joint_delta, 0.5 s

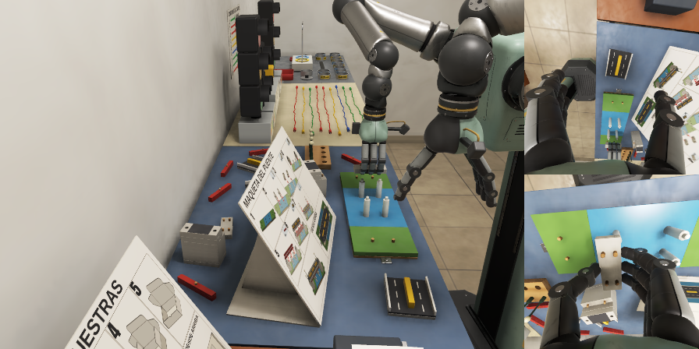R joints 114 19 -109 131 -68 10 116, 356 -59 112, 0 -1 -100, 11 99 -1, 27, tips 0 -24 145, 23 21 146, 0 21 146, -23 20 146. L joints 8 131 3 131 -69 37 -48, 349 401 265, 0 0 -100, 100 -8 0, 126, tips 0 76 145, 23 -74 147, 0 -74 147, -23 -74 147. Torso joints 631. Base. Camera 676 1082 636, -1 -90 -43, -100 2 -3

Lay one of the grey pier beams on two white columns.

R477472496486505477512486t500513496i500493498m500494498r500492498 B500500500
